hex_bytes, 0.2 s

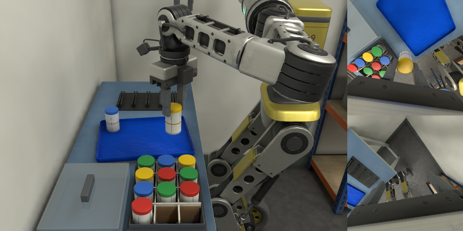R 44 266 1365, 0 100 0, 47 0 88, 110. L 4 366 700, 0 100 0, 69 0 72, 39. Base. Camera 533, 0 48 87, 100 -1 0

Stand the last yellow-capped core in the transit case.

8008008008008008000006BA684801800800800B03800800800
